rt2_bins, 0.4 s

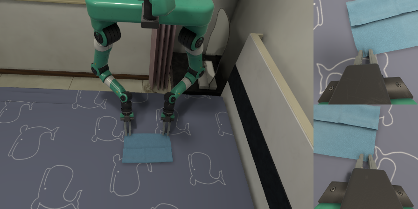R 194 -116 218, 56 6 -82, 11 -99 0, 14. L 186 126 218, 53 -5 -84, -9 -100 0, 18. Base. Camera 849 1 1321, -63 5 -77, 0 100 6

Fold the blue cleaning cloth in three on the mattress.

0 128 130 128 129 128 128 244 128 126 128 129 128 128 247 128 128 128
